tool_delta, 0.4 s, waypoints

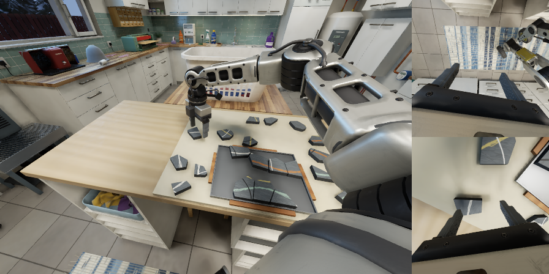R -30 348 467, 0 100 -1, 58 -1 -81, 85. L -419 297 -35, 0 100 1, 93 0 -36, 92. Base. Head -29 40. Camera 412, 0 64 77, 100 0 0

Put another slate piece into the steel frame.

R488469506501501521500 L500500500 B500500500
